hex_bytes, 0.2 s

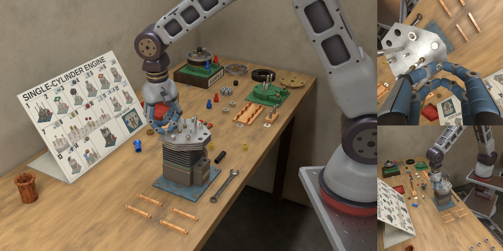R -71 575 949, 7 100 3, -93 8 -37, 8, tips 19 -13 146, 18 11 145, -18 7 144, -18 -5 143. Base. Camera 761, 0 52 86, 100 0 0

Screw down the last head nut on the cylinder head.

8068297FB7FD7D25CEEE68007A681A80087582780085E81E8007B181D800800800
